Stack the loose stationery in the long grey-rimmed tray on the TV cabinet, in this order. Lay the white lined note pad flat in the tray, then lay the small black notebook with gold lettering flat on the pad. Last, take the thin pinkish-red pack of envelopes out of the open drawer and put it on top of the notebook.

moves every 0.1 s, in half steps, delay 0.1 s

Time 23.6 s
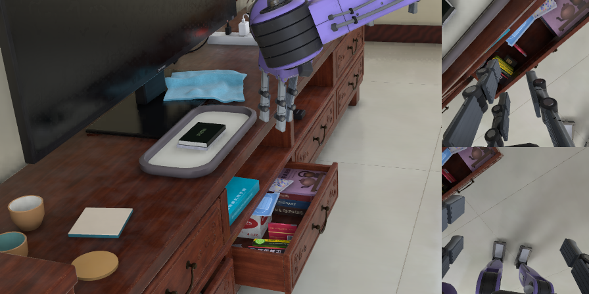C524 R591602655500600500592500539128e668564678 L523641611488599508577504564032e522571522

L510572503506462501500
L501580504506462501500
L499586506505462504500
L498590504505464504500
L498596504504472502500
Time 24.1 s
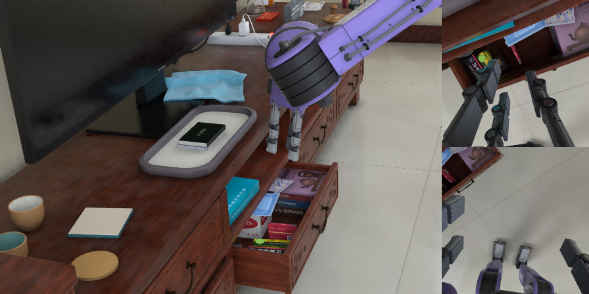C524 R591602655500600500592500539128e668564678 L525661612483598507549502587032e529588524

L498602504504480502500
L496606501503488500500
L493602500
L492594499
L491582501
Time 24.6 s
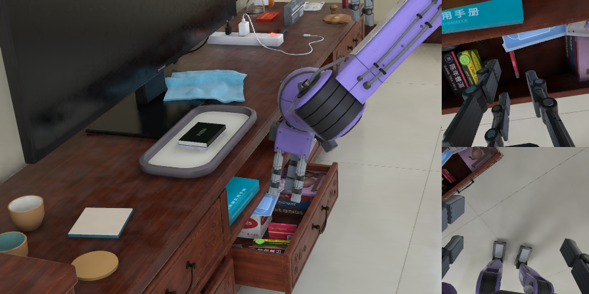C524 R591602655500600500592500539128e668564678 L524688613482598506533500594032e539604528

L491564501
L493544500
L496522501
hold
L500500500
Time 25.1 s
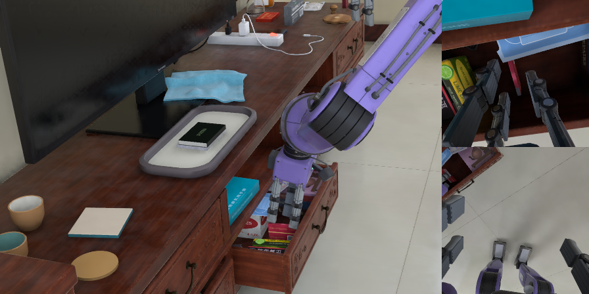C524 R591602655500600500592500539128e668564678 L523704613482598507534500594032e544610532

hold
L499502498
L497508500500496500500e498500504
L496514498498494501500
L496522501498496501500
L496530501500496500500
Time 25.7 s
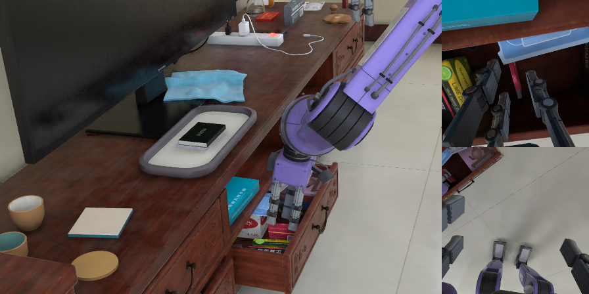C524 R591602655500600500592500539128e668564678 L522705613481598506531500595032e544611532

L497528500
L499522498
L500512500
hold
hold
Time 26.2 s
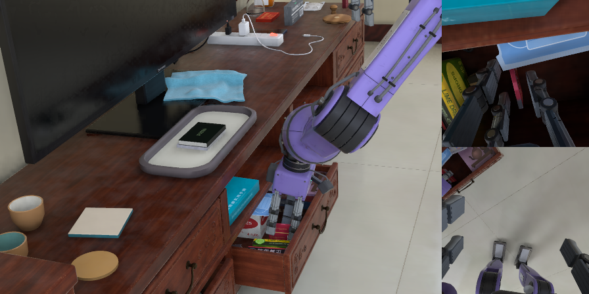C524 R591602655500600500592500539128e668564678 L522712613481598506530500595032e547613535

L500500500500500500468
hold
hold
hold
hold
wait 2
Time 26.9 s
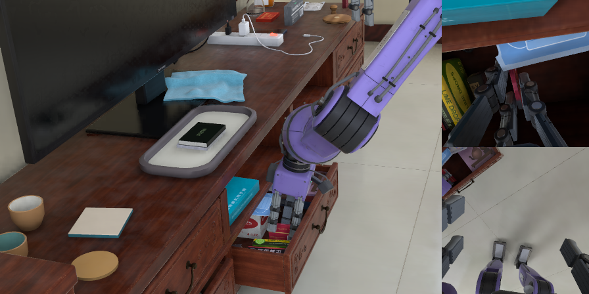C524 R591602655500600500592500539128e668564678 L522712613481598506530500595006e547613535

hold
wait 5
L499498498
L497494492
L496490484
L496486481
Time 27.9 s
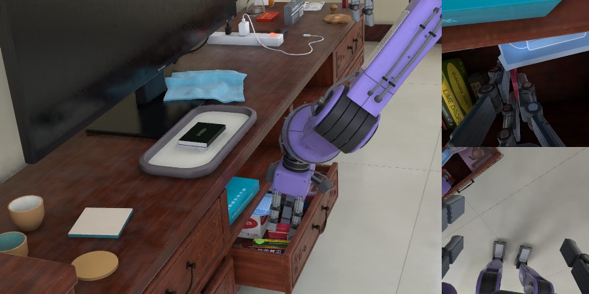C524 R591602655500600500592500539128e668564678 L521711612481598506530500595005e546613534

L494478482
L493458490
L495436496
L501420502
L503416500e469460481
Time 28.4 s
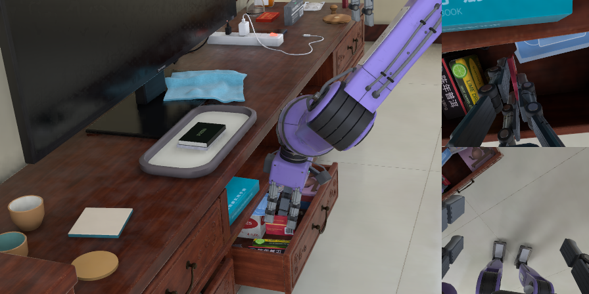C524 R591602656500600500592500539128e668564678 L520701609481598506530500595005e543608528

L502432499
L499458498
L500480500
hold
hold
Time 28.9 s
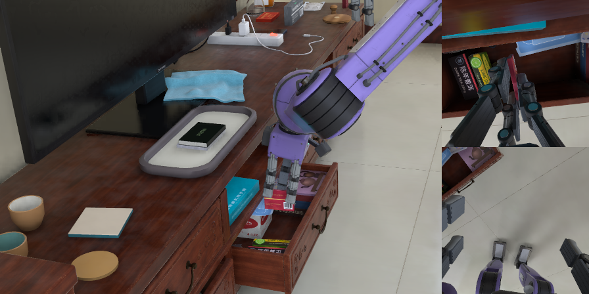C524 R591602655500600500592500539128e668564678 L520686609481598506530500595005e538601524

hold
L502482499500506503500
L504458499498512504500
L506428498496520508500
L506410498494528512500
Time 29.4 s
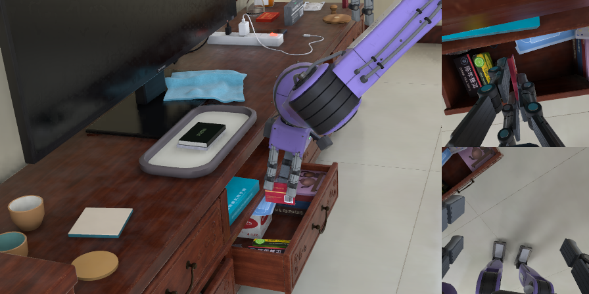C524 R591602655500600500592500539128e668564678 L521680608479598506536502593005e536599523

L503406498494534512500
L498410497492536513500
L495410496492536513500e460422496
L494410495492536513500e462414495
L492410496492536513500
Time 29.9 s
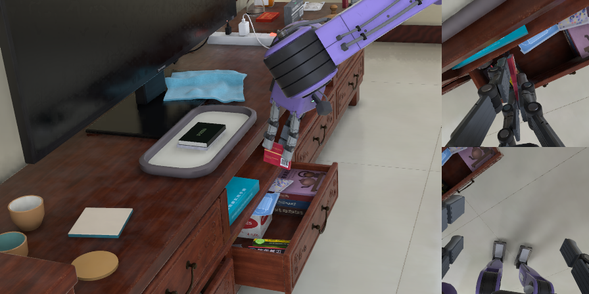C524 R591602655500600500592500539128e668564678 L521654608469595509563513577005e527581520

L492414496492536513500
L486424498492536513500
L480436500493536515500
L472450503493536515500
L466462505493534515500
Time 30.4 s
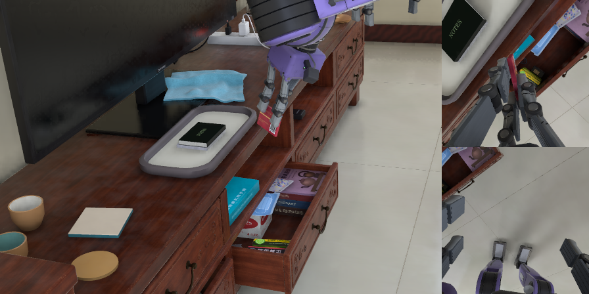C524 R591602655500600500592500539128e668564678 L517634607461591516582527550005e520559518

L457472506493534515500
L450480506493536515500
L445490510493536515500
L444498511493536515500
L439500512493536515500
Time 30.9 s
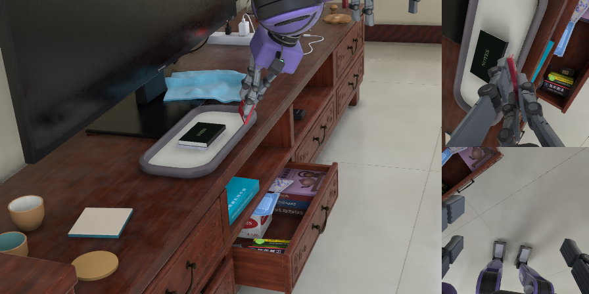C524 R591602655500600500592500539128e668564678 L505628609456587524590541518005e521550514

L437500511493534515500
L435504512493534515500
L436506514495536514500
L439506514495536514500e495474511
L442506515495534514500e494474516
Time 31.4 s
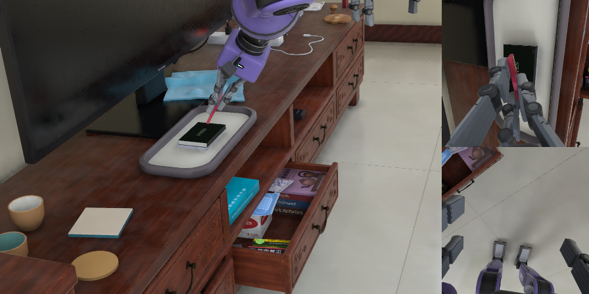C524 R591602655500600500592500539128e668564678 L487629613455583534584552485005e521546514

L454506511495526511500
L466504505496516508500
L481500501498508504500
hold
hold
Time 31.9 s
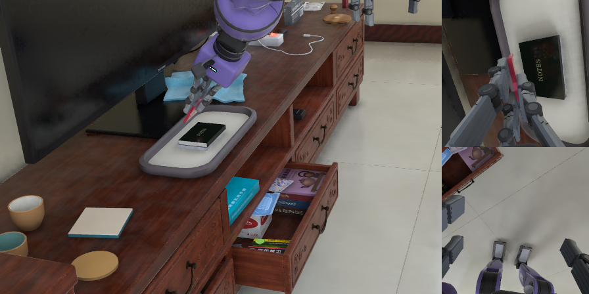C524 R591602655500600500592500539128e668564678 L478630615456580539576557469005e520541517

hold
L502512499
L502524499
L502528499501500502500
L502528499
L502522499
